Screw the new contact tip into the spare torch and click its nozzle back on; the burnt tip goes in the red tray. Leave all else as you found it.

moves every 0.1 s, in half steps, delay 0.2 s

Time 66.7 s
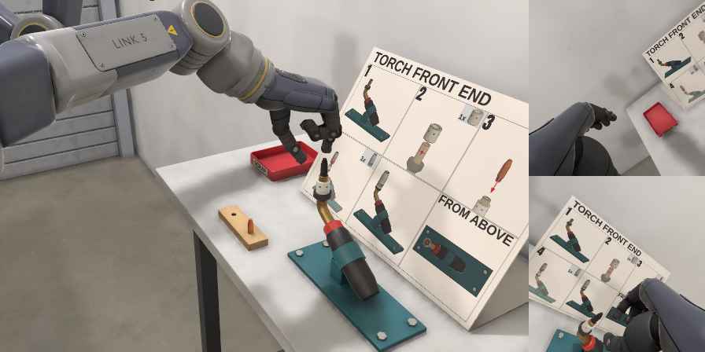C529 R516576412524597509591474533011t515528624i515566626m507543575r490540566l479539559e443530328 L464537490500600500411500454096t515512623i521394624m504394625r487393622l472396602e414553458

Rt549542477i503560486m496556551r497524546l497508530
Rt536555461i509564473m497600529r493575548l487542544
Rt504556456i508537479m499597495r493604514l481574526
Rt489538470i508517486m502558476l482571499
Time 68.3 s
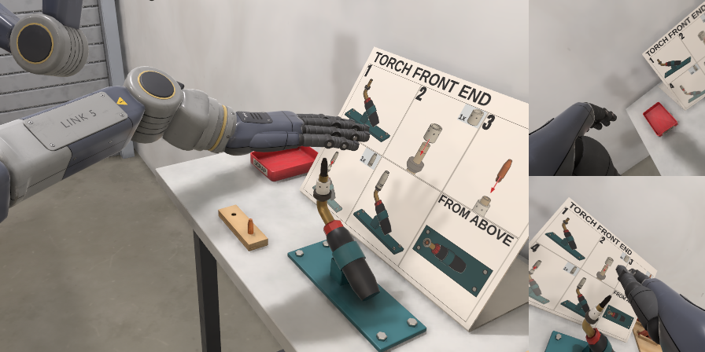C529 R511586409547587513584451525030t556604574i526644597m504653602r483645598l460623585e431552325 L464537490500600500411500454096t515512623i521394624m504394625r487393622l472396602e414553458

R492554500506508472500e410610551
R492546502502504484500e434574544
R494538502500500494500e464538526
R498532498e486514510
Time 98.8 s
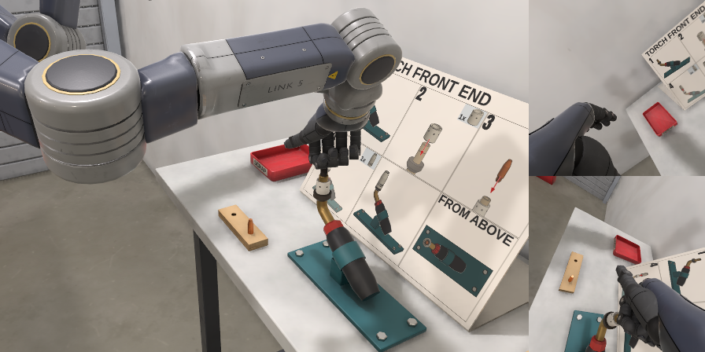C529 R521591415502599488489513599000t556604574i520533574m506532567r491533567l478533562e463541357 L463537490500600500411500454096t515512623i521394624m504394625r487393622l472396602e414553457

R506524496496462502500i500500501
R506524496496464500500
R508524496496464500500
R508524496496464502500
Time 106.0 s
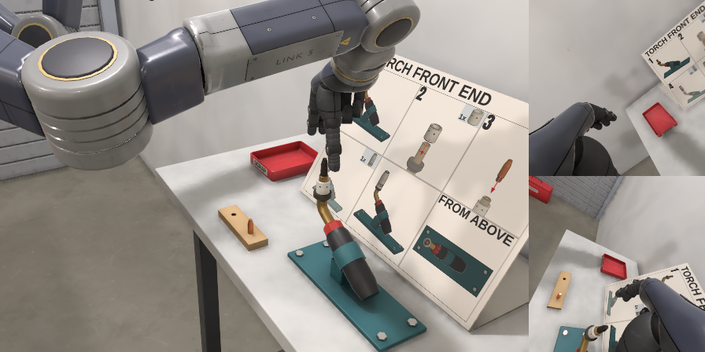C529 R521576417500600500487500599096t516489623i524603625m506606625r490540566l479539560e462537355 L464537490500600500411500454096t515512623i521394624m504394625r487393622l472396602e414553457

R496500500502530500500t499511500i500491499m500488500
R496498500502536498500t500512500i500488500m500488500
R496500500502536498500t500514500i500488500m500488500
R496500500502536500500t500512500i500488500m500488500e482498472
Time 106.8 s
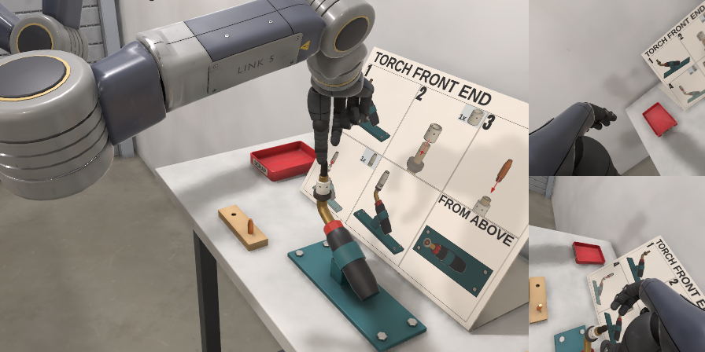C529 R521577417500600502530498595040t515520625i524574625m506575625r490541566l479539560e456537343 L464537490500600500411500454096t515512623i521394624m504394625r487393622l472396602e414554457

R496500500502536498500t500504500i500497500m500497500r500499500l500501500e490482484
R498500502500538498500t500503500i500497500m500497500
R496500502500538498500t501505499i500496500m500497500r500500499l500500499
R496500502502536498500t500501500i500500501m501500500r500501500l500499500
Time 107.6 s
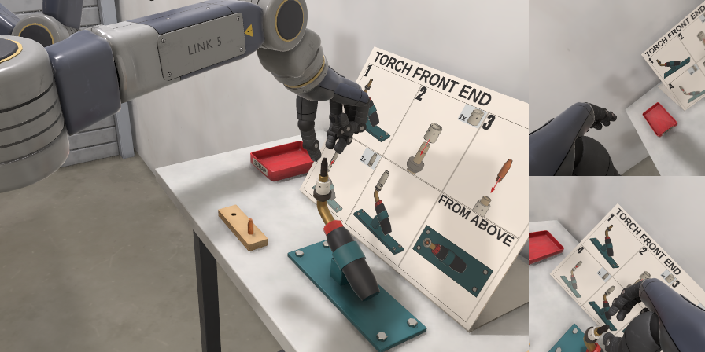C529 R521577417505600504574494567024t515528624i524567626m507567625r490540565l478539559e451531336 L464537490500600500411500454096t515512623i521394624m504394625r487393622l472396602e414554457

R494500504500536498500
R496500504500532498500
R496500502502524498500
R496498502500514498500
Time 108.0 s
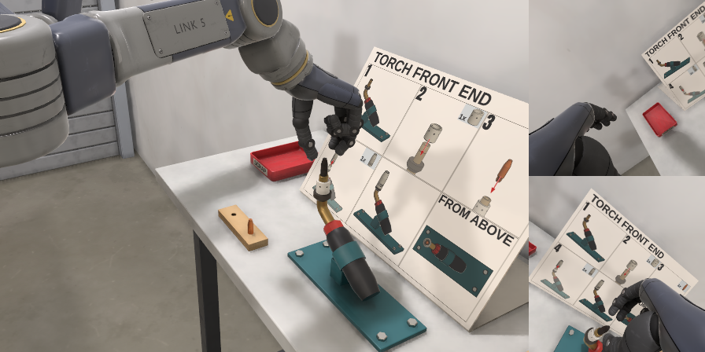C529 R521578418507600503590492542025t515527625i524567626m506566626r490540566l478539560e452527337 L464537490500600500411500454096t515512623i521394624m504394625r487393622l472396602e413553457

R496500500500506500500
R498498500
hold
hold
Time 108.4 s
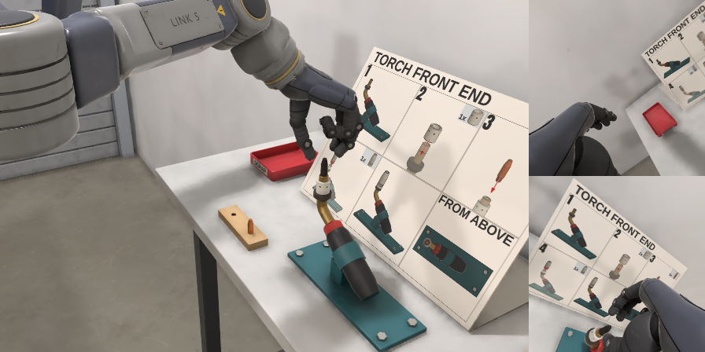C529 R521578418509600503595491530025t515527625i524566626m506566626r490540566l478539560e453527339 L464537490500600500411500454096t515512623i521394624m504394625r487393622l472396602e413553457

hold
R496498502500508500500e506494508
R496500502500516500500e508490510
R496502502500524500500
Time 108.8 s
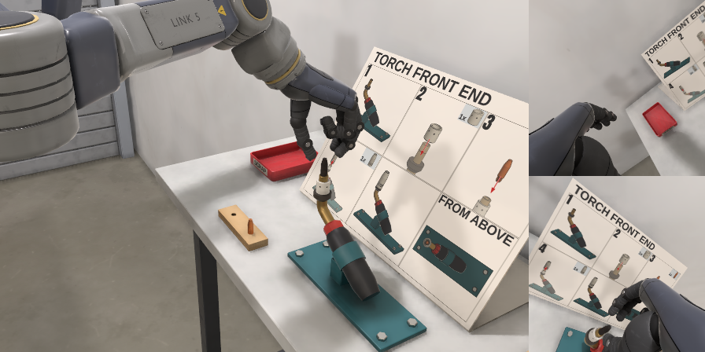C529 R521578418508600503595491530025t515527625i524566626m506566626r490540566l478539560e453527339 L464537490500600500411500454096t515512623i521394624m504394625r487393622l472396602e413553457

R496504500500532500500
R496504500498536500500
R496504502498534500500
R498504504500534500500
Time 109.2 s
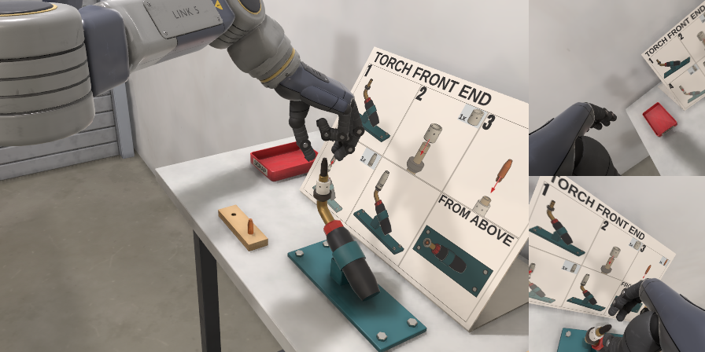C529 R521579418509600501599491510025t515527625i524566626m506566626r490540566l478539560e455526342 L464537490500600500411500454096t515512623i521394624m504394625r487393622l472396602e414553457

R496504504500536500500e522496536
R496504502500536500500
R498504500498534498500
R498504502498534500500
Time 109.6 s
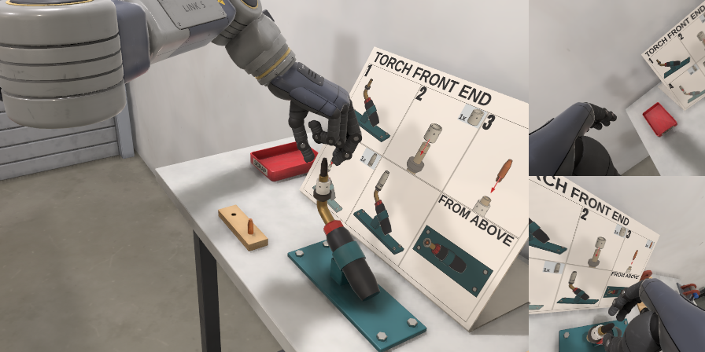C529 R521580418509600499599491486025t515527625i524566626m506566626r490540566l478539560e460526349 L464537490500600500411500454096t515512623i521394624m504394625r487393622l472396602e414553457

R498504502500536500500
R498504502500536500500e518502542
R496504502500534500500
R496504502498534500500
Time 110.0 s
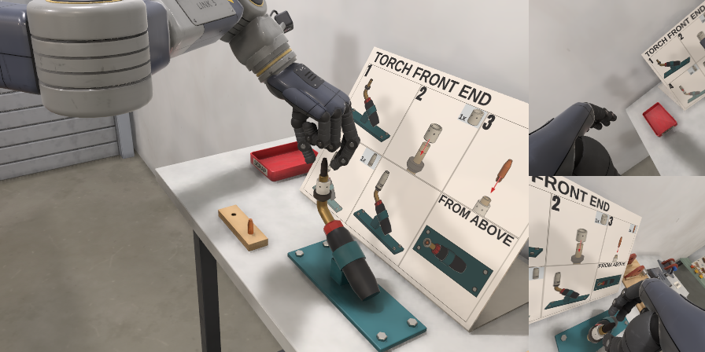C529 R521581418508600497590491457025t515527625i524566626m506566626r490540566l478539560e464527357 L464537490500600500411500454096t515512623i521394624m504394625r487393622l472396602e414553457

R498504502498534500500
R498504502500536500500
R496504500500536500500
R496504502500534500500e510502540
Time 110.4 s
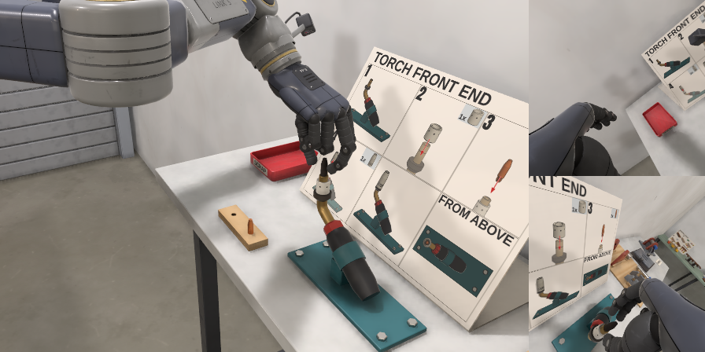C529 R521583418507600494575491435025t515527625i524566626m506566626r490540566l478539560e467528365 L464537490500600500411500454096t515512623i521394624m504394625r487393622l472396602e413553457

R498504502500534500500
R498502502500534498500
R498504502500534500500
R498504502500528500500
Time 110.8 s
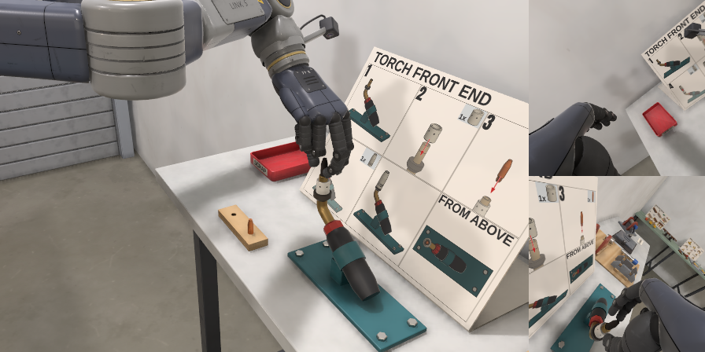C529 R521584418505600493555491417025t515527625i524566626m506566626r490540566l478539560e468530374 L464537490500600500411500454096t515512623i521394624m504394625r487393622l472396602e414554457

R498502502498520500500
R496500500498510500500
hold
hold
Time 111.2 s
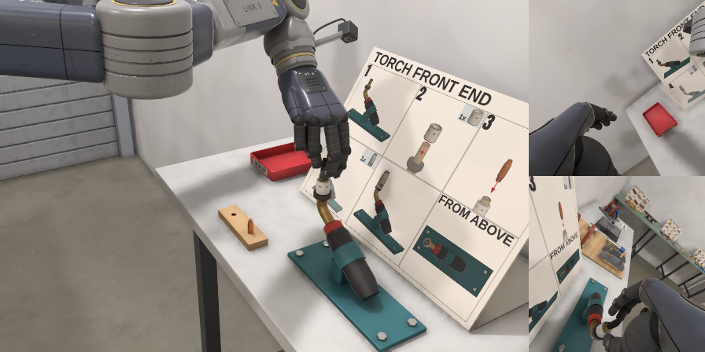C529 R521585418503600491539491408025t515527625i524566626m506566626r490540566l478539560e469532380 L464537490500600500411500454096t515512623i521394624m504394625r487393622l472396602e414554457

hold
R500496502t500505500i500494500m500495500
Rt500506500i500493500m500494500
R498496502t500506500i500493500m500494500
Rt500505499i500493499m500494499
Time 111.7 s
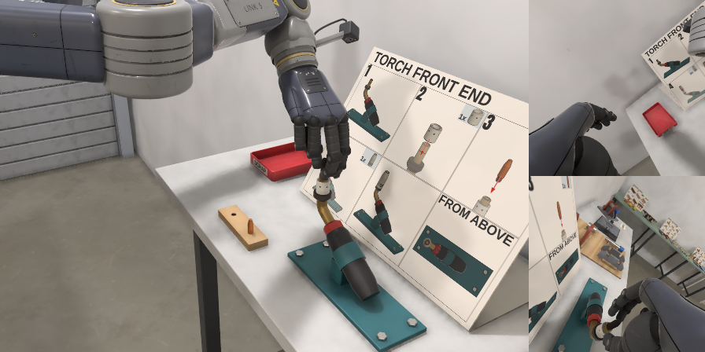C529 R521585418503600491539491408023t515528625i524565626m506565626r490540566l478539560e469532381 L464537490500600500411500454096t515512623i521394624m504394625r487393622l472396602e414554457

Rt500505500i500493500m500494500
Rt500505500i500494500m500494500
Ri500494500m500499500
Rt500505500
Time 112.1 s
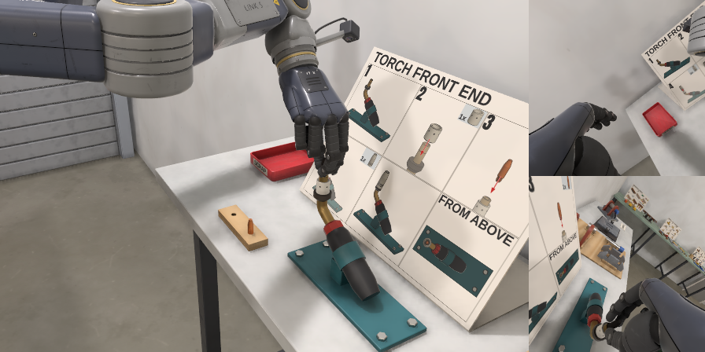C529 R521585418503600491539491408006t515535624i524555626m506557626r490540566l478539560e469532381 L464537490500600500411500454096t515512623i521394624m504394625r487393622l472396602e414554457

Rt500505498i499496498m500496498
Rt501509497i498496498m499492497r500500497l501501498
Rt501509496l501501497
R496498500500492500500t501510497i499496499m499492497r500500497
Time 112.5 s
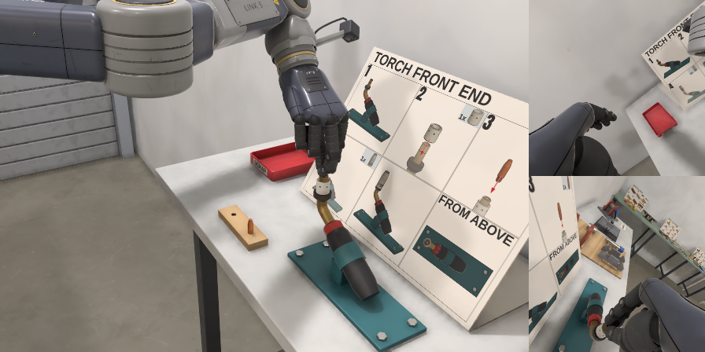C529 R521585418503600491539491408001t515538625i524551626m507557626r490540566l478539560e469532381 L464537490500600500411500454096t515512623i521394624m504394625r487393622l472396602e414554457

R496496500500484500500r500500497l501500497
R496496498500474500500i499495498r500500497
R494496498500468500500t500509497l500500498e496492468
R494496500500464500500i499496498r500501497l500500498
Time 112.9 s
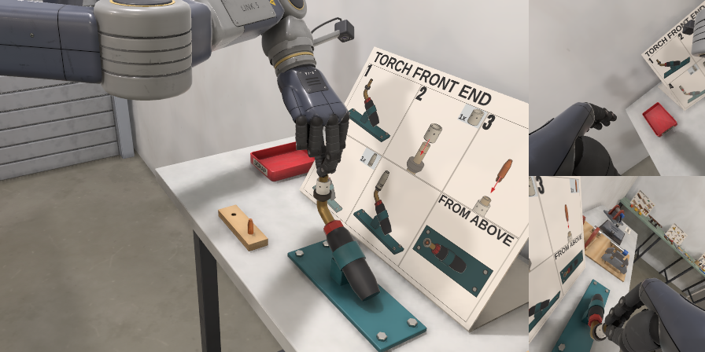C529 R521585418504600492546491412000t516538624i524551626m505555626r490540562l479539556e469532379 L464537490500600500411500454096t515512623i521394624m504394625r487393622l472396602e414554457

R496498500500464500500t499511496l500501498
R496496500500464498500t499512495i499495498m500493496r500501497l500501498e492490462
R496496500500464498500t499511496i499496499m500494497l500501498
R496496500500464500500t498510496r500501498
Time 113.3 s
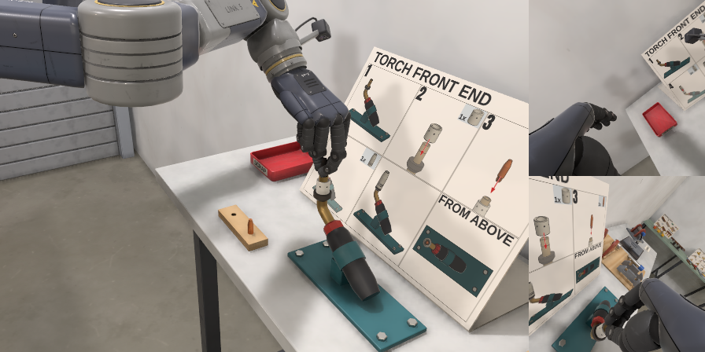C529 R521585418506600493568491428000t516539624i524550625m505554626r490541559l479540553e468530371 L464537490500600500411500454096t515512623i521394624m504394625r487393622l472396602e413553457

R496496498500464500500t498509497i499497499l500501499
R496496498502464500500r500501499l500501499
R496496498500464500500t500510496i498496498r499501499e486490464
R498496498500464500500t500512496i498495498m500494497
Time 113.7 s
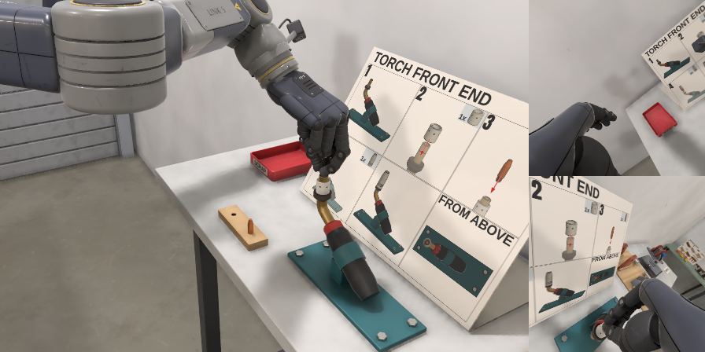C529 R521585418508600495584491446000t517539624i524549625m505554625r490542557l478541552e466529362 L464537490500600500411500454096t515512623i521394624m504394625r487393622l472396602e414553457

R498496498500466500500t500513495m500493496
R498496498500466500500r500501500
R498496498500464500500
R498496498502464500500m500493497e480500464
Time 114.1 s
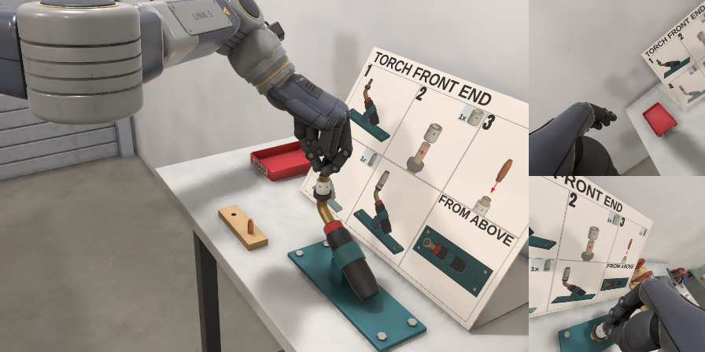C529 R521585418508600497595491471000t518539624i524550625m505553625r489542556l478542551e462528354 L464537490500600500411500454096t515512623i521394624m504394625r487393622l472396602e414553457

R498496498502464500500
R498496498500464498500
R500498498500464498500
R500498498500464500500e482498476 Le502500502
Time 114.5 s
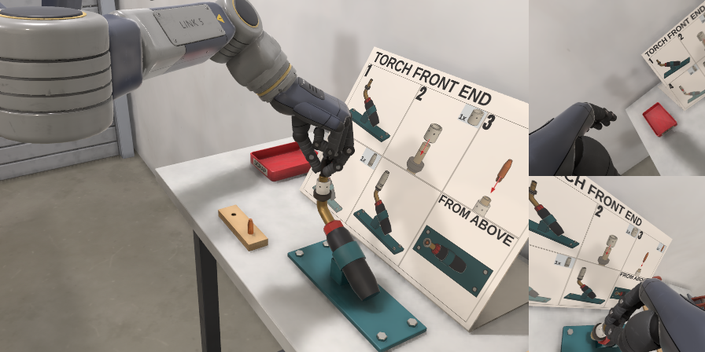C529 R521585418509600500600491502000t518539624i524550625m506553625r490543556l478542551e458528346 L464537490500600500411500454096t515512623i521394624m504394625r487393622l472396602e413553457

R500498498500464502500
R500498498500464500500
R500498498502466500500
R500496498502472500500
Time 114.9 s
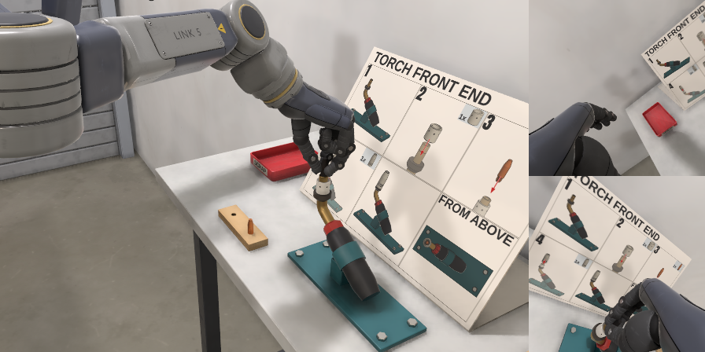C529 R521585418508600502595492529000t518539624i524550625m506553625r490543556l478542551e454528340 L464537490500600500411500454096t515512623i521394624m504394625r487393622l472396602e413554457

R500496498500480500500
hold
Re502496500
hold
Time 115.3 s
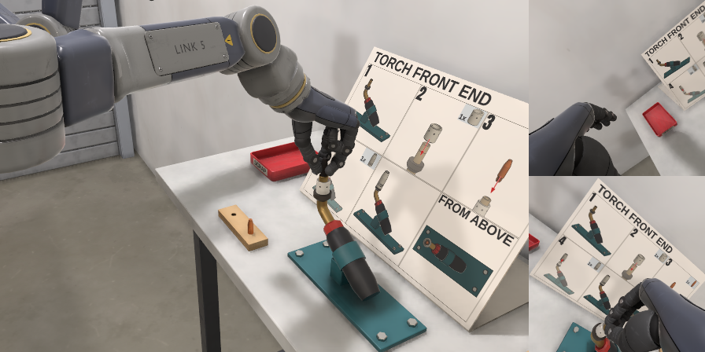C529 R521585418508600504588491546000t518540624i524550625m506553625r490543556l478542551e451529337 L464537490500600500411500454096t515512623i521394624m504394625r487393622l472396602e414553457

hold
R500496498500494500500
R500496498500486500500
R500498498500476500500
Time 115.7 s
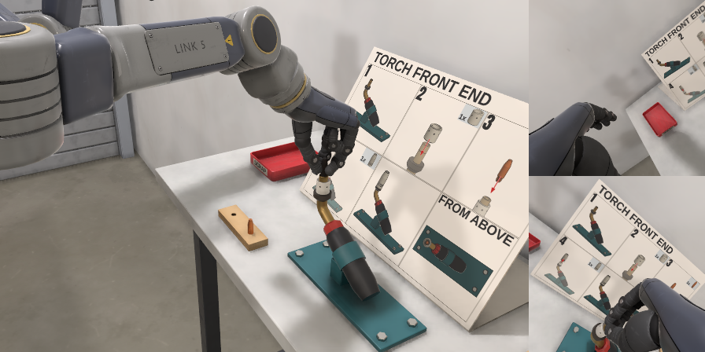C529 R521585418508600504588491547000t518540624i524550625m506553625r490543556l478542551e451528337 L464537490500600500411500454096t515512623i521394624m504394625r487393622l472396602e413553457

R500498498500470500500
R500498498500468500500
R500498500502468500500e500516500
R502498500502468500500
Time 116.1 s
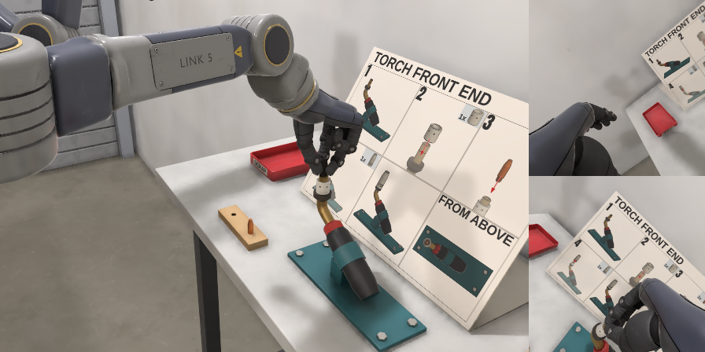C529 R521585417507600505577492563000t519540624i524550625m506553625r490543556l478542551e450530336 L464537490500600500411500454096t515512623i521394624m504394625r487393622l472396602e413553457

R502498500500468500500
R502498500500466500500
R502498500500466500500
R502498500500466500500
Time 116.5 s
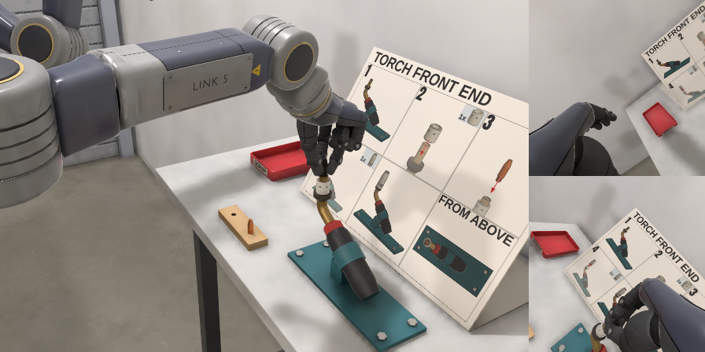C529 R521585417506600507559491580000t519540624i524550625m506552625r490543556l478542551e450535336 L464537490500600500411500454096t515512623i521394624m504394625r487393622l472396602e414554458

R502496500500468500500e516512522
R502496500500468500500
R502498502502466500500
R502498502502466500500
